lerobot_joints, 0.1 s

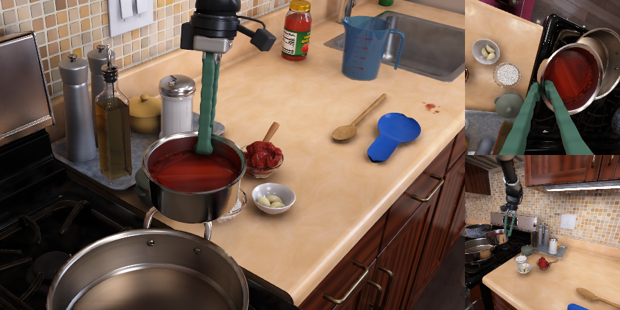R joints -15 39 17 83 3 58 -1, 544 311 1114, -11 21 -97, -46 86 23, 6. Torso joints 305. Camera 73 902 1559, 49 -69 -53, -79 -60 5
{"j1.pos": -15.0, "j2.pos": 38.9, "j3.pos": 17.5, "j4.pos": 82.7, "j5.pos": 2.6, "j6.pos": 58.5, "j7.pos": -0.7, "grip.pos": 6, "t1.pos": 305.0}

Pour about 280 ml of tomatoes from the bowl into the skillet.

{"j1.pos": -17.5, "j2.pos": 41.4, "j3.pos": 18.3, "j4.pos": 77.8, "j5.pos": 1.9, "j6.pos": 61.0, "j7.pos": -1.3, "grip.pos": 0, "t1.pos": 305.1}
